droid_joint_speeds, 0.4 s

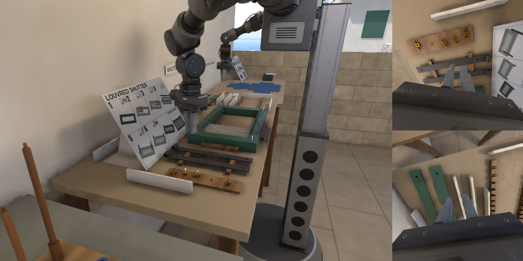R joints 79 66 -105 77 -65 1 11, 461 -585 151, 0 0 -100, -100 -2 0, 27. L joints 89 79 -123 124 -61 -19 16, 300 473 158, 0 0 -100, 91 -41 0, 15. Torso joints 943. Base. Camera 16 1167 446, 33 -87 -37, -93 -36 0

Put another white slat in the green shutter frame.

[-0.26, -0.22, 0.03, 0.10, 0.21, -0.17, 0.27, 0.76, 0.00, 0.00, 0.00, -0.01, 0.00, 0.00, 0.00, 0.87, 0.000, 0.000, 0.000, 0.000]
